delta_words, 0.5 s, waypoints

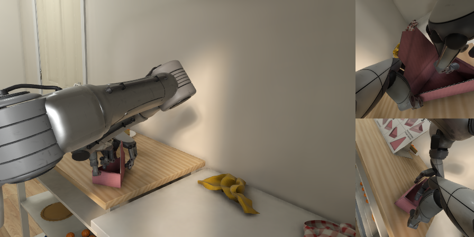R -250 471 922, 12 99 2, 24 -5 97, 15, tips 16 28 122, 18 72 123, 7 47 74, -11 45 66. L -193 493 1039, 0 100 0, -97 0 25, 37, tips 13 -14 134, 24 -79 135, 7 -56 137, -11 -61 131. Base. Camera 527, 2 27 96, 100 -6 0

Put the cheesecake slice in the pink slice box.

R left 2 up 53 near 41 tipaway 3 ccw 1 tipleft 5 open 8t499495501i499505501m500500506r500499505 L right 1 down 1 tipaway 0 close 15t495488499i500500500m499509496r500500500 B500500500
